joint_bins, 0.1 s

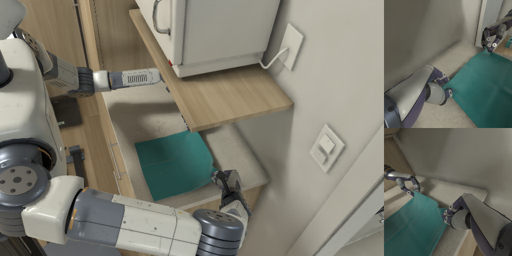R joints 81 30 -133 75 43 24 102, 569 -52 863, -29 71 -64, 93 37 0, 0, tips 14 44 124, 22 50 126, 3 49 127, -13 47 122, -27 49 109. L joints 26 29 -21 80 68 -65 -11, 577 188 860, -21 -40 -89, -89 45 0, 0, tips 16 -43 122, 21 -58 125, 4 -56 124, -12 -53 122, -28 -56 110. Torso joints 773. Base. Camera 196 -584 1778, 31 61 -73, 93 -37 8

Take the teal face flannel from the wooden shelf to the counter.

127 128 127 126 128 130 129 0 128 128 128 128 128 128 128 128 128 128 128 128 128 128 128 128 128 128 127 128 128 127 0 128 128 128 128 128 128 128 128 128 128 128 128 128 128 128 128 128 128 128
